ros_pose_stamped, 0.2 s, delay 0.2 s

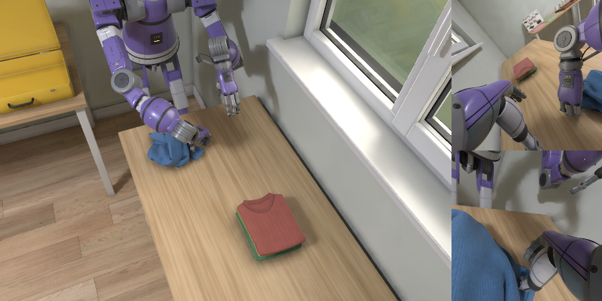R 512 10 820, 0 0 -100, -58 81 0, 38, tips 15 20 125, 21 74 125, 4 73 126, -13 74 122. L 480 141 986, 0 0 -100, -100 0 0, 96, tips 15 12 123, 21 -106 124, 4 -106 125, -13 -107 122. Base. Camera 1459 -315 2013, -57 27 -77, 40 92 3
right_pose: {position: {x: 0.5118, y: 0.0103, z: 0.8195}, orientation: {x: 0.307, y: -0.952, z: 0.000, w: 0.000}}
right_gripper: {position: 0.0385}
right_thumb: {thumb_x: 0.0149, thumb_y: 0.0199, thumb_z: 0.1249}
right_index: {index_x: 0.0208, index_y: 0.0736, index_z: 0.1252}
right_middle: {middle_x: 0.0045, middle_y: 0.0732, middle_z: 0.1255}
right_ring: {ring_x: -0.0128, ring_y: 0.0738, ring_z: 0.1218}
left_pose: {position: {x: 0.4796, y: 0.1412, z: 0.9858}, orientation: {x: 0.707, y: -0.707, z: 0.000, w: 0.000}}
left_gripper: {position: 0.0960}
left_thumb: {thumb_x: 0.0150, thumb_y: 0.0120, thumb_z: 0.1231}
left_index: {index_x: 0.0211, index_y: -0.1056, index_z: 0.1242}
left_middle: {middle_x: 0.0040, middle_y: -0.1062, middle_z: 0.1253}
left_ring: {ring_x: -0.0126, ring_y: -0.1069, ring_z: 0.1215}
base: {forward: 0.0000, left: 0.0000, turn_left: 0.000}

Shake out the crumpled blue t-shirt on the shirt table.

right_pose: {position: {x: 0.5131, y: 0.0077, z: 0.8184}, orientation: {x: 0.307, y: -0.952, z: -0.001, w: 0.001}}
right_gripper: {position: 0.0248}
right_thumb: {thumb_x: 0.0149, thumb_y: 0.0269, thumb_z: 0.1243}
right_index: {index_x: 0.0208, index_y: 0.0680, index_z: 0.1252}
right_middle: {middle_x: 0.0045, middle_y: 0.0666, middle_z: 0.1249}
right_ring: {ring_x: -0.0128, ring_y: 0.0644, ring_z: 0.1218}
left_pose: {position: {x: 0.4798, y: 0.1411, z: 0.9857}, orientation: {x: 0.707, y: -0.707, z: 0.000, w: 0.000}}
